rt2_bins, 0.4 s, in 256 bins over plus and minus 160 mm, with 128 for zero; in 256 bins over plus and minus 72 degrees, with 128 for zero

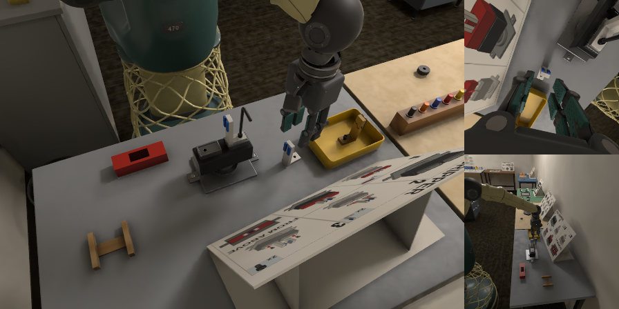R 714 166 112, 0 0 -100, -95 -32 0, 38. Camera 1069 -88 601, -55 17 -81, 30 96 0

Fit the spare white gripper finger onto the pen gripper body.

0 128 125 119 128 128 120 168
